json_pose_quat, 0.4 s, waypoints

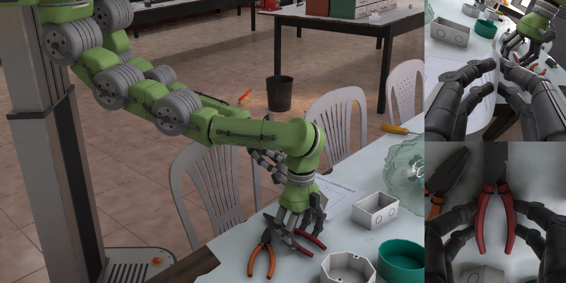R 629 -445 789, 0 0 -100, 78 62 0, 40, tips 18 -27 146, 18 29 146, -18 32 146, -18 -32 146. L 607 -216 859, 45 -88 -18, -80 -48 35, 0, tips 18 7 149, 18 -6 147, -18 -8 148, -18 6 149. Camera 500 -1330 1447, -6 91 -42, 100 4 -6
{"right": {"position": [0.629, -0.445, 0.789], "rotation": [0.003, -0.436, -0.900, -0.001], "gripper": 0.040, "thumb": [0.018, -0.027, 0.146], "index": [0.018, 0.029, 0.146], "middle": [-0.018, 0.032, 0.146], "ring": [-0.018, -0.032, 0.146]}, "left": {"position": [0.607, -0.216, 0.859], "rotation": [0.428, 0.717, -0.274, 0.477], "gripper": 0.000, "thumb": [0.018, 0.007, 0.149], "index": [0.018, -0.006, 0.147], "middle": [-0.018, -0.008, 0.148], "ring": [-0.018, 0.006, 0.149]}}

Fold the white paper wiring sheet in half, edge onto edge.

{"right": {"position": [0.628, -0.444, 0.785], "rotation": [0.002, -0.436, -0.900, -0.001], "gripper": 0.025, "thumb": [0.018, -0.012, 0.142], "index": [0.018, 0.006, 0.139], "middle": [-0.018, 0.008, 0.139], "ring": [-0.018, -0.009, 0.139]}, "left": {"position": [0.626, -0.205, 0.855], "rotation": [0.502, 0.753, -0.167, 0.393], "thumb": [0.018, -0.014, 0.138], "index": [0.018, 0.020, 0.132], "middle": [-0.018, 0.019, 0.133], "ring": [-0.018, -0.024, 0.132]}}
